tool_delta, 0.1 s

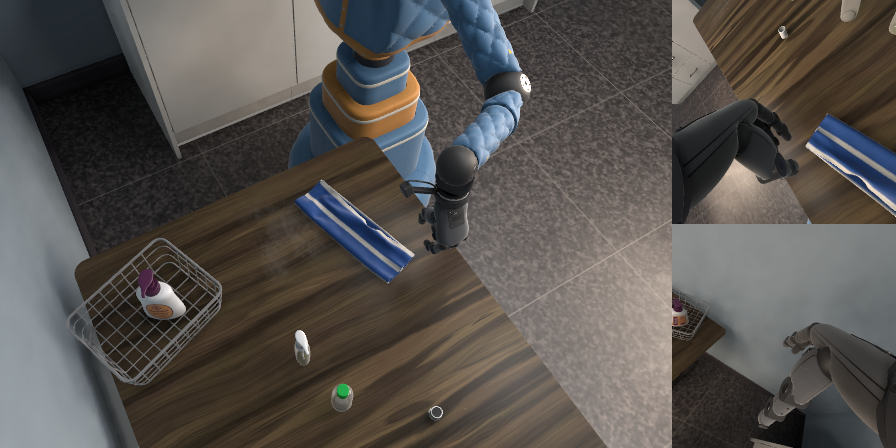R -351 578 951, 0 100 0, -87 0 -50, 96, tips 17 -13 122, 29 106 123, 6 107 125, -18 107 121. L 214 1025 574, -22 89 41, -39 -46 80, 19, tips 16 -20 124, 25 -67 125, 6 -43 102, -13 -41 66. Camera 1905, 2 87 50, 100 -2 0

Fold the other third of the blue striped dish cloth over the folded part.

R499500500 L491516480511495511542t500515500i502478500m500454522r500500500
